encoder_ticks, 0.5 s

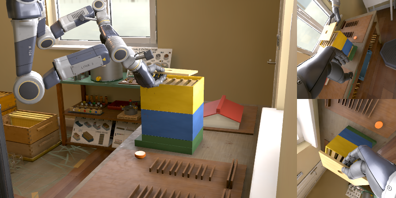R joints -25 2 23 104 25 -60 139, 539 -103 327, 82 58 -2, 5 -12 -99, 2, tips 15 36 124, 22 54 125, 4 52 125, -13 50 121, -27 50 108. L joints 77 47 -63 92 82 -101 -70, 401 314 349, 0 -1 -100, -23 97 -1, 33, tips 15 -23 125, 21 -71 125, 4 -71 125, -12 -71 121, -27 -73 109. Torso joints 844. Base. Camera 159 -1316 605, 25 93 -28, 96 -26 -2
1766,2072,2310,3229,2330,1368,3629,2,15,36,124,22,54,125,4,52,125,-13,50,121,-27,50,108,2921,2585,1334,3100,2982,894,1252,33,15,-23,125,21,-71,125,4,-71,125,-12,-71,121,-27,-73,109,844,0,0,2048

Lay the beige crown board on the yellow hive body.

1756,2053,2299,3191,2315,1444,3634,0,20,69,108,19,33,115,5,45,121,-12,47,120,-27,49,108,2921,2585,1334,3100,2982,894,1252,33,15,-23,125,21,-71,125,4,-71,125,-12,-71,121,-27,-73,109,844,0,0,2048
